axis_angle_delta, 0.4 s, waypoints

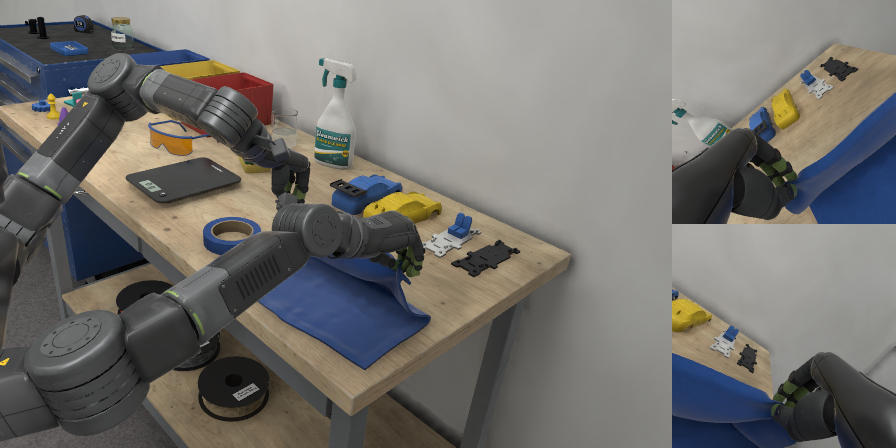R 748 166 110, 40 30 -86, 70 51 50, 0, tips 18 43 123, 21 57 126, 4 51 125, -13 47 122, -27 49 109. L 563 321 118, 7 8 -99, -69 -71 -11, 0, tips 16 -40 124, 23 -54 126, 5 -52 125, -13 -48 122, -28 -49 110. Camera 632 -619 595, 1 88 -47, 100 3 8

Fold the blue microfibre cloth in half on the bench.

right position: -1.4 -1.6 -2.1; rotation: -0.59 0.77 0.24 5.3; gripper: 0.0; thumb: 0.2 3.0 -1.6; index: -0.1 -2.2 -1.0; middle: 0.1 -0.9 -0.5; ring: 0.0 0.0 0.0; little: -0.1 0.1 0.0
left position: -1.7 -1.8 -2.1; rotation: 0.03 -0.15 0.99 0.5; thumb: 0.3 -3.3 -1.7; index: -0.4 2.2 -1.0; middle: 0.0 1.0 -0.5; ring: 0.0 -0.1 0.0; little: 0.0 0.0 0.0
